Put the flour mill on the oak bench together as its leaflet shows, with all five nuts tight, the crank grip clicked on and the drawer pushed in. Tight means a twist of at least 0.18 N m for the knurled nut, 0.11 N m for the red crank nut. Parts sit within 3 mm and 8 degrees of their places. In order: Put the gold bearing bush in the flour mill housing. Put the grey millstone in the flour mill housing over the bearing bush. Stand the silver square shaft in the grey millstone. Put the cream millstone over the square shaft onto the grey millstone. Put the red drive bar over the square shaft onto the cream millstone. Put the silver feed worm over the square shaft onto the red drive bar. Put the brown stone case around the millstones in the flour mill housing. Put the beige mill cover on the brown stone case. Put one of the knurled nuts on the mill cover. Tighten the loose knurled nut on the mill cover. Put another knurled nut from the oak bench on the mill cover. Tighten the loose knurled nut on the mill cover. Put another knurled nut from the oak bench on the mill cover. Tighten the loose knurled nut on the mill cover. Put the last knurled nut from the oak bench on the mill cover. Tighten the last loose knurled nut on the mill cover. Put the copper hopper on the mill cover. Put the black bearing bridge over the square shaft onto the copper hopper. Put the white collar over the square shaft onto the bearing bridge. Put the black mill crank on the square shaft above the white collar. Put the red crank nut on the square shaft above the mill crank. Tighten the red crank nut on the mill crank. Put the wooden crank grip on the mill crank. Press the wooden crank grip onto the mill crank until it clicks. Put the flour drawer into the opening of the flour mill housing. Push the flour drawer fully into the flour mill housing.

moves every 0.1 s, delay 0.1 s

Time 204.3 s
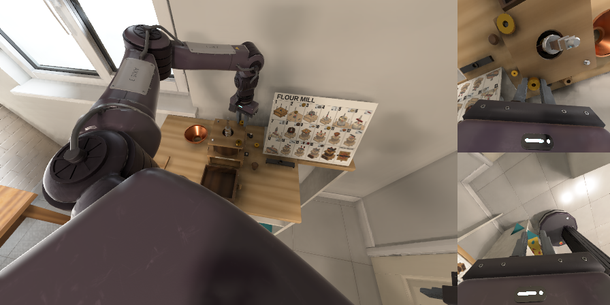C556 R617629236500600500446500416026e612541165 L516639387500600500426500567025e455546351 E543556

L500499499500550500500
L500499499500551500500
L500499499500551500500e507493500
L500499499500550500500
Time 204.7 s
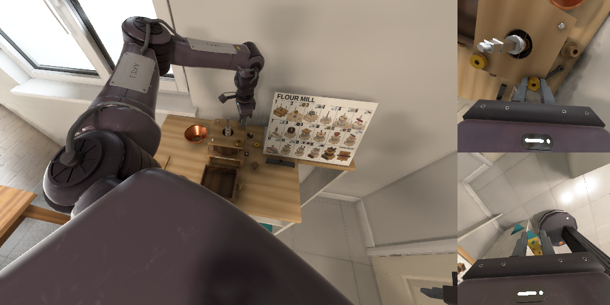C556 R617629236500600500446500416026e612541165 L516639387500600500494500600025e456543351 E543556

L500499499500550500500
L500499499500550500500
L500499499501550500500
L500499499501551500500e502500500
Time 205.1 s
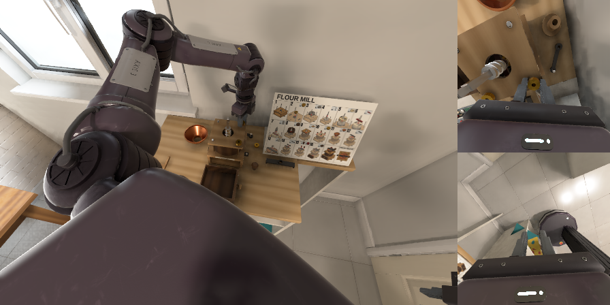C556 R617629236500600500446500416026e612541165 L516639387500600500566500575025e458540351 E543556

L500499499500551500500
L500499499500550500500e502501500
L500499499500550500500
L500499499500550500500e502499500
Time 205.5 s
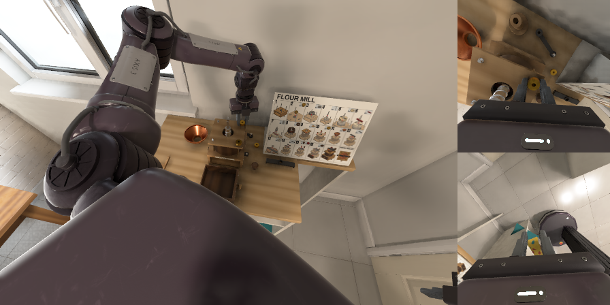C556 R617629236500600500446500416026e612541165 L516639387500600500600500507025e458539351 E543556

L500499499501550500500e503504501
L500499499500551500500
L500499499500551500500e502500500
L500499499500550500500
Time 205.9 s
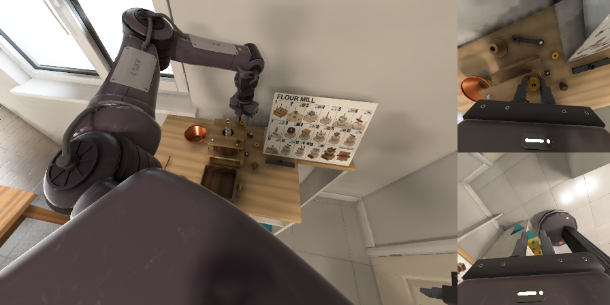C556 R617629236500600500446500416026e612541165 L516640387500600500576500435025e458540351 E543556

L500499499500550500500e501501500
L500499499500550500500
L500499499500550500500e501501500
L500499499500550500500
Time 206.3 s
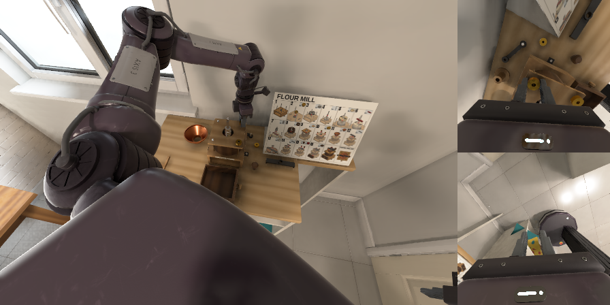C556 R617629236500600500446500416026e612541165 L516639387500600500508500400025e458539351 E543556

L500499499500550500500
L500499499500550499500
L500499499500548500514
L500499499500533500510
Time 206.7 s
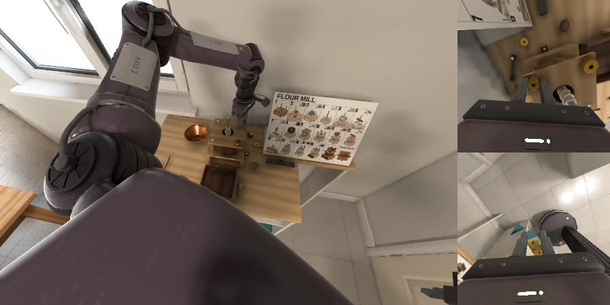C556 R617629236500600500446500416026e612541165 L516639387500600500436500423025e459537350 E543556

hold
L500499499500485499500
L499499499500461500500
L498500499500451500500
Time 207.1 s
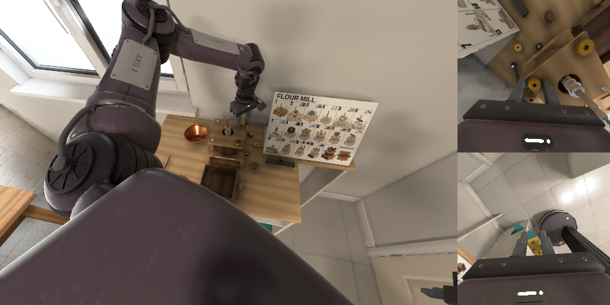C556 R616629236500600500446500416026e611541165 L517639387501600500423501436036e459536350 E543556

L498500499500449500500
L498499499500449500500
L498499499500450500500
L499500499500450500500
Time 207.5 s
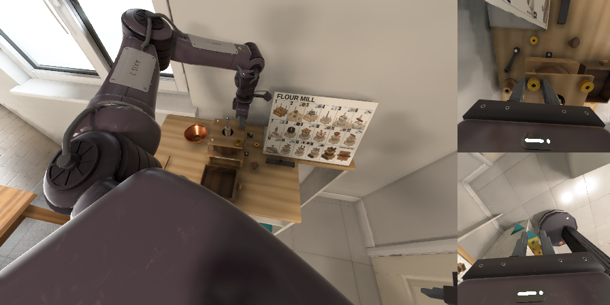C556 R616629236500600500446500416026e611541165 L516639387500600500489500401035e457541351 E543556

L499500499500449500500
L499499499500450500500e500506501
L499499499500450500500
L499500499500450500500
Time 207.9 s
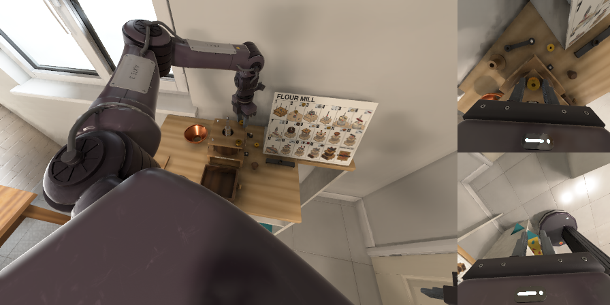C556 R616629236500600500446500416026e611541165 L516639387500600500562500421035e456545351 E543556

L499500499500450500500e501504501
L499499499500450499500e504498499
L499498499500450500500
L499499499500449500500e504502500
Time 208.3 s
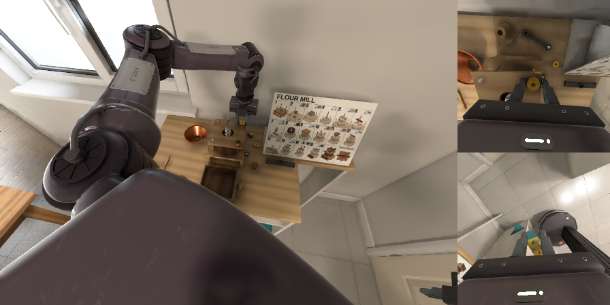C556 R616629236500600500446500416026e611541165 L516639387501600500599499488035e455546351 E543556

L499500499500449500500e503499501
L499500499500450500500
L499500499500450500500e504500500
L499500499500450500500
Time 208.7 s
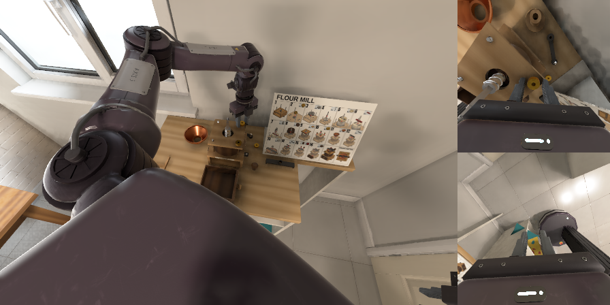C556 R616630236500600500446500416026e611542165 L516640387500600500573500569035e455547351 E543556

L500498499500450500500e505499500
L499499499500450500500
L500498499500450500500e502502501
L498500499500449500500e505497500
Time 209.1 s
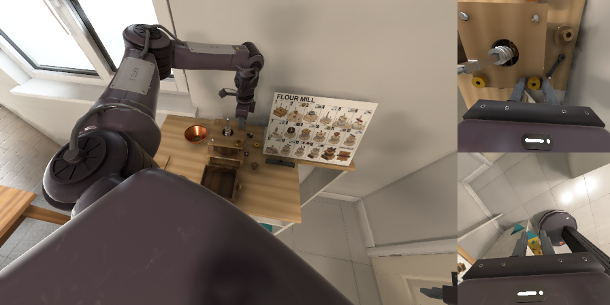C556 R616629236500600500446500416026e611541165 L516639387500600500514500599035e455546351 E543556

L499499500500450500500
L499499499500450499500e504503499
L499500499500452499476e503499500
L499499499500467500500
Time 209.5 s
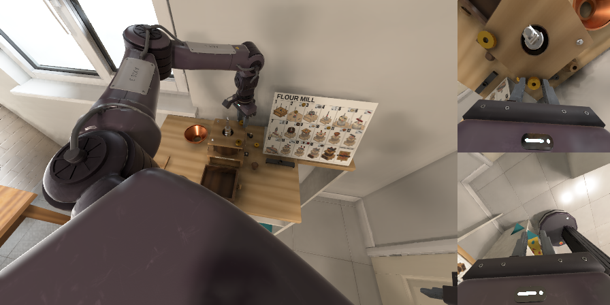C556 R616629236500600500446500416026e611541165 L516639387500600500433500574035e455546351 E543556

L499499499500484500500
L499500499500494500500
hold
hold
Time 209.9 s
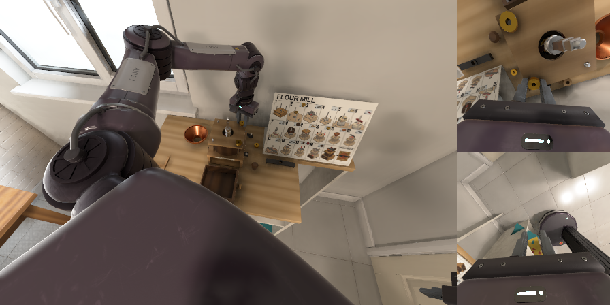C556 R616630236500600500446500416026e611541165 L516640387500600501417500556025e455546351 E543556

hold
hold
L499499499500522500500
L499499499500544500500
L499499499500550500500e505493500
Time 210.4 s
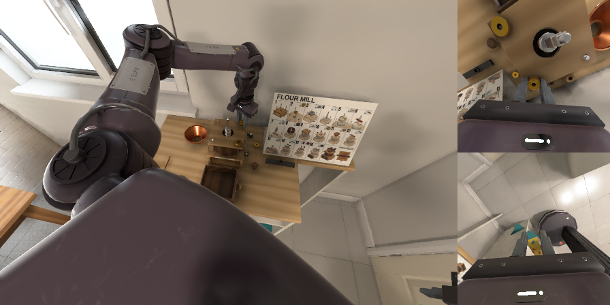C556 R616629236500600500446500416026e611541165 L516640387500600500433500574025e455546351 E543556

L499499499500550500500
L499499499500550500500e508492500
L499499499500550500500
L499499499500550500500
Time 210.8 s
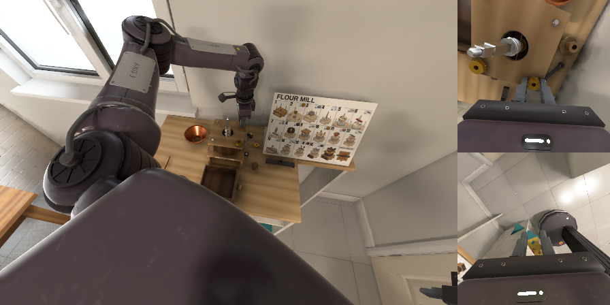C556 R616630236500600500446500416026e611541165 L516640387500600500504500600025e456543351 E543556

L499499499500550500500
L499499499500550500500
L499499499500550500500
L499499499500551500500e503501500
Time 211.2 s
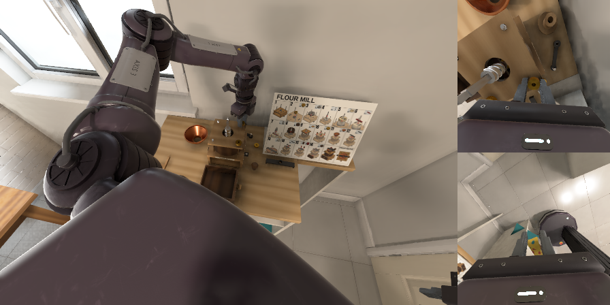C556 R616630236500600500446500416026e611541165 L516640387501600500573500569025e457540351 E543556

L500499499501551500500
L500499499501550500500e505504501
L500499499500550500500
L500499499500550500500e505499500
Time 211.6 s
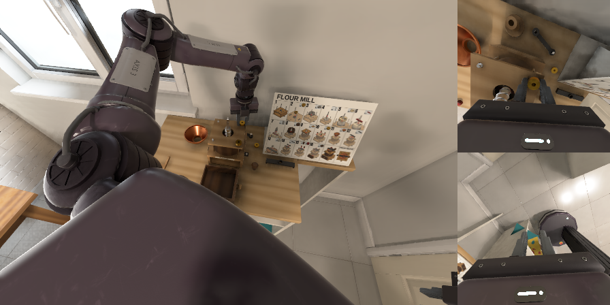C556 R617630236500600500446500416026e612541165 L516640387500600500600500498025e457541351 E543556

L500499499501551500500
L500499499501551500500e502501500
L500499499500550500500
L500499499500550500500e504505501
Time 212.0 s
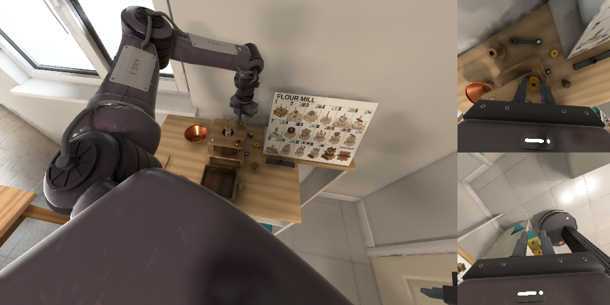C556 R617629236500600500446500416026e612541165 L516639387500600500569500428025e458539351 E543556

L500499499500550500500
L500499499500550500500
L500499499500551500500e502500500
L500499499500551500500
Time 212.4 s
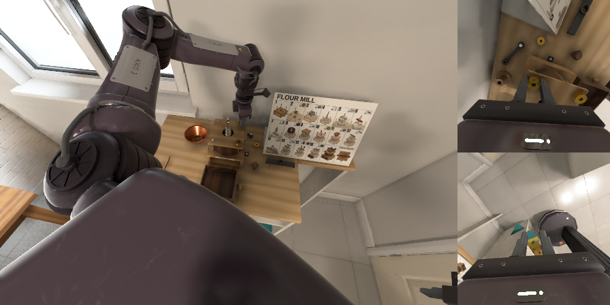C556 R617629236500600500446500416026e612541165 L516640387500600500499500400025e458539351 E543556

L500499499500550500500e501502500
L500499499500550500500
L500499499500547500514
L500499499500532500510
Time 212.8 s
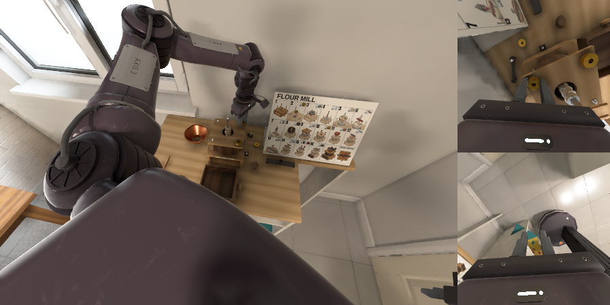C556 R617629236500600500446500416026e612541165 L516639387500600500429500429025e458539351 E543556

L500499499500513500500
L500499499500484499500
L499500499500460500500
L498500499500450500500
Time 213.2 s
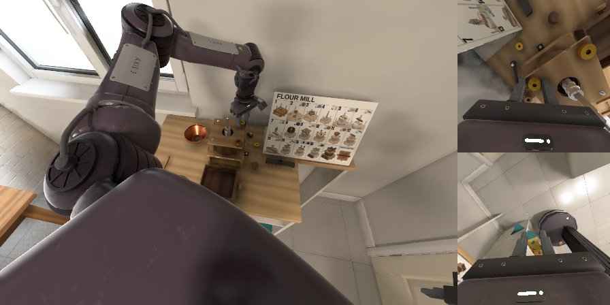C556 R616629236500600500446500416026e611541165 L516639387501600500429500429035e458538351 E543556

L498500499500449500500
L498500499500449500500
L499499499500449500500
L499499499500449500500
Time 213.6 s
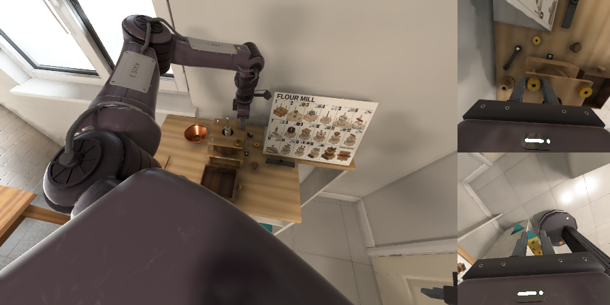C556 R616629236500600500446500416026e611541165 L516639387500600500500500400035e457542351 E543556

L499499499500449500500e500506501
L499499499500448500500
L499500499500448500500
L499500499500449500500e502501501
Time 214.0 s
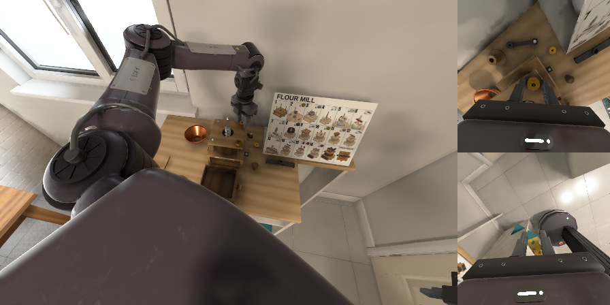C556 R616629236500600500446500416026e611541165 L516640387500600500578500438035e455547351 E543556

L499499499500449500500
L500499499500449500500e503499501
L499500499500449500500e505498500
L499499499500449500500
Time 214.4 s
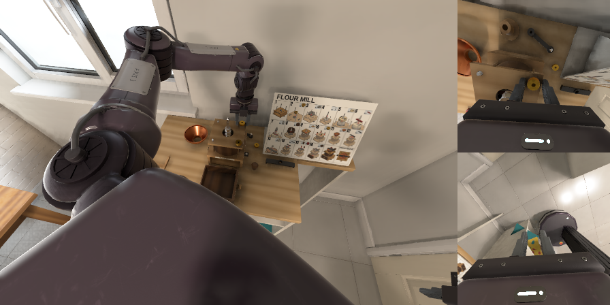C556 R616630236500600500446500416026e611541165 L516640387500600500600500502035e455547351 E543556

L499499499500449500500e502500501
L499499499500449500500
L500499499500449500500e503502501
L498500499500448500500e503499500
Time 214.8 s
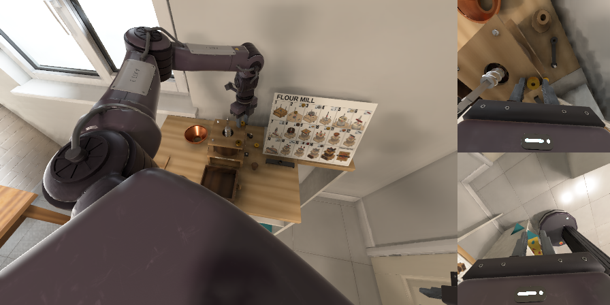C556 R616630236500600500446500416026e611541165 L516640387500600500569500573035e455547351 E543556

L499499499500449500500
L500498499500449500500e503498501
L499500499500449500500
L500499499500449500500e503501501
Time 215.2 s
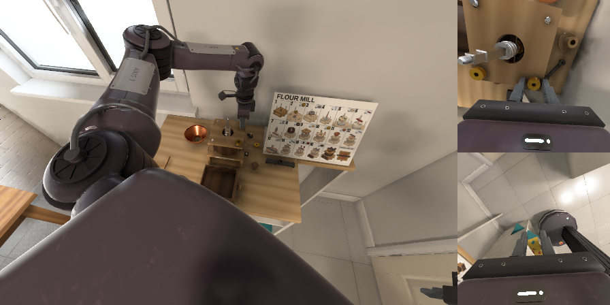C556 R616629236500600500446500416026e611541165 L516640387500600500496500600035e455547351 E543556

L498500499500448500500e504499500
L499499499500449500500
Re501498502 L499499499500449499500e504499500
L499500499500449499500
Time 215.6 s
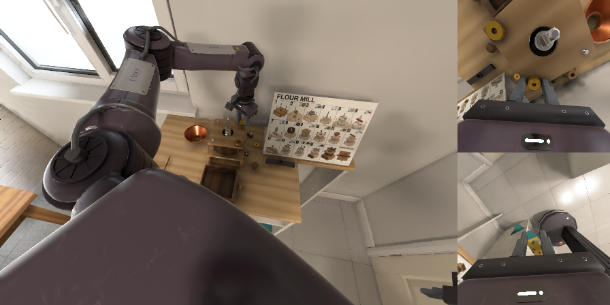C556 R616629236500600500446500416026e611541165 L516640387500600500426500568035e455547351 E543556

L500498499500452500476
L498499499500467500500e503504500
L499500499500483500500
L499500499
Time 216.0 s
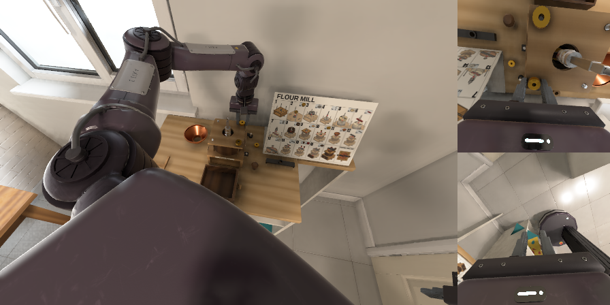C556 R616629236500600500446500416026e611541165 L516639387500600501401500514026e455548351 E543556

hold
hold
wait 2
L500500499500522500500
L500500499500544500500e506493500
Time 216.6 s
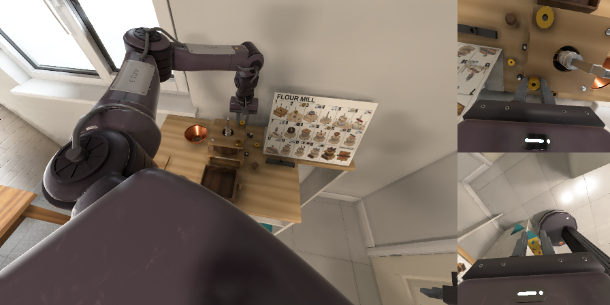C556 R617629236500600500446500416026e612541165 L516639387500600500401500511025e455548351 E543556

L500500499500550500500
L500500499500551500500
L500500499500551500500
L499500499500551500500e506491500
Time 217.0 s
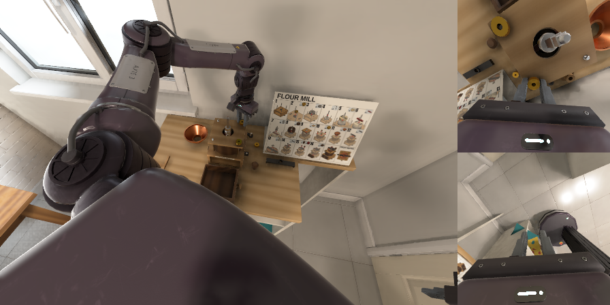C556 R617628236500600500446500416026e611541165 L516639387500600500433500574025e456544351 E543556

L499500499500551500500
L500500499500551500500
L500500499500551500500
L500500499500551500500
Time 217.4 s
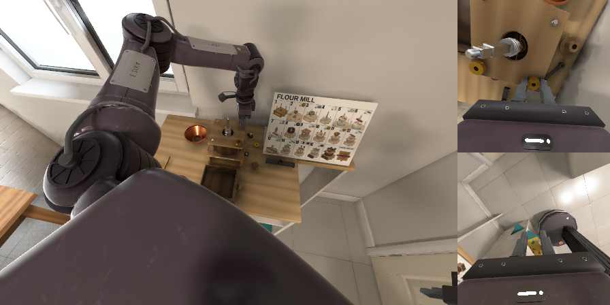C556 R617629236500600500446500416026e612541166 L516639387500600500505500600025e457541351 E543556

L500500499501551500500
L500500499501551500500e502500500
L500500499500551500500
L500500499500551500500e503499500
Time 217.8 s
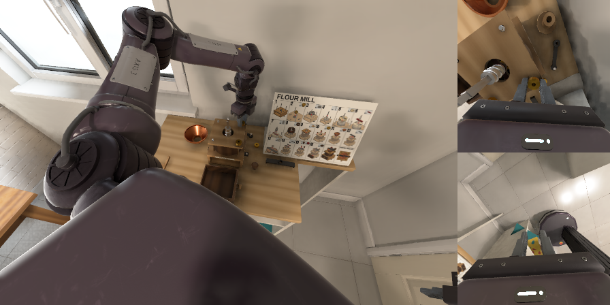C556 R617629236500600500446500416026e612541165 L516639387500600500575500566025e458540351 E543556

L500500499500551500500e503504501
L500500499500551500500
L500500499500551500500e502500500
L500500499500551500500
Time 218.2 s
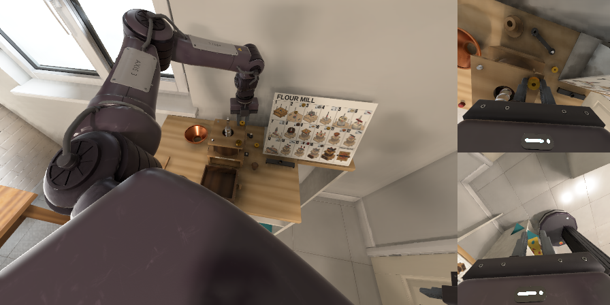C556 R617630236500600500446500416026e612541165 L516640387500600500600500494025e458540351 E543556

L500500499500551500500e501502500
L500500499500552500500
L500500499500552500500e503504501
L500500499500552500500
